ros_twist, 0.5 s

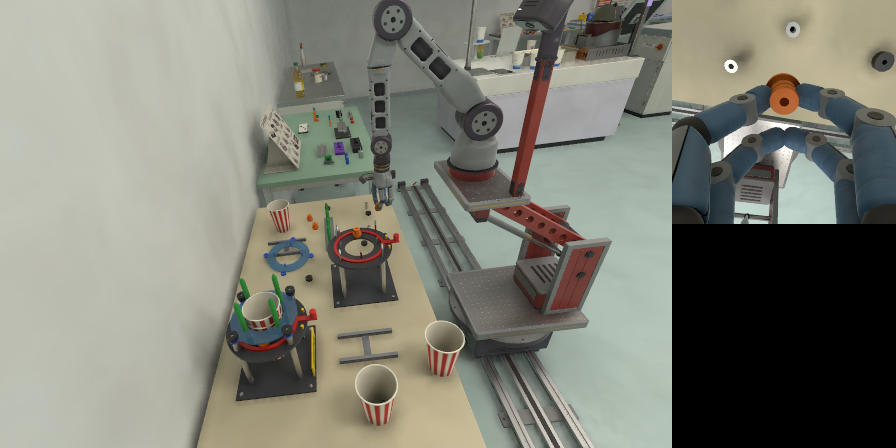R 559 -30 130, 1 0 -100, 21 -98 0, 13, tips 18 -14 146, 18 15 146, -18 5 143, -18 -6 143. Base. Camera 739 1102 830, 1 -83 -56, -99 6 -11

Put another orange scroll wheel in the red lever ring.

twist: {linear: {x: 0.064, y: 0.221, z: 0.139}, angular: {x: 0.00, y: 0.01, z: -0.08}}
gripper: {position: 0.000}
thumb: {thumb_x: 0.000, thumb_y: 0.000, thumb_z: 0.000}
index: {index_x: 0.000, index_y: 0.000, index_z: 0.000}
middle: {middle_x: 0.000, middle_y: 0.000, middle_z: 0.000}
ring: {ring_x: 0.000, ring_y: 0.000, ring_z: 0.000}
cmd_vel: {linear: {x: 0.000, y: 0.000}, angular: {z: 0.000}}
